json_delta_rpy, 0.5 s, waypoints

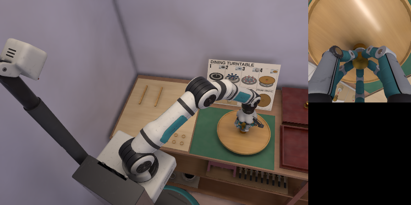R 623 -279 110, 0 1 -100, -15 99 1, 27, tips 0 -21 145, 21 -8 145, 14 19 145, -12 18 145, -19 -5 144. Base. Camera -184 -410 1352, 45 44 -78, 52 -84 -17

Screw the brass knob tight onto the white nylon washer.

{"arm": {"position": {"x": 0.5, "y": 0.0, "z": 1.7}, "rotation": {"roll": -0.1, "pitch": -0.1, "yaw": -61.1}, "grip": 0.08, "thumb": {"thumb_x": 0.0, "thumb_y": 21.9, "thumb_z": -14.0}, "index": {"index_x": -31.0, "index_y": 12.2, "index_z": -23.0}, "middle": {"middle_x": -20.2, "middle_y": -27.7, "middle_z": -22.9}, "ring": {"ring_x": 18.7, "ring_y": -26.9, "ring_z": -22.9}, "little": {"little_x": 28.7, "little_y": 7.8, "little_z": -19.9}}}
